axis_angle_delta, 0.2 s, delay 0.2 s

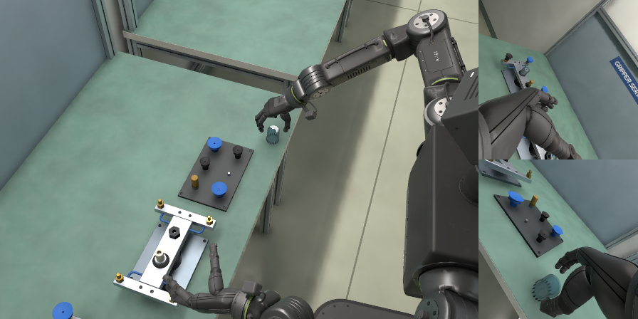R 450 -399 874, 0 0 -100, 99 16 0, 54, tips 13 6 105, 20 73 105, 6 73 105, -8 34 55, -18 33 50. L 501 178 1135, 63 -77 -7, -69 -60 41, 81, tips 13 10 103, 18 -89 104, 3 -89 105, -11 -90 102, -24 -88 86. Base. Camera 333 535 1942, 14 -59 -79, -97 -24 1

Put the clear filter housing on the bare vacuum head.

right position: 0.0 0.0 -1.7; rotation: -0.66 -0.42 0.62 0.1; gripper: 5.4; thumb: 0.0 -0.1 0.0; middle: 0.0 0.0 0.0; ring: 0.0 0.0 -0.1; little: 0.1 0.0 0.1
left position: 0.0 0.0 0.0
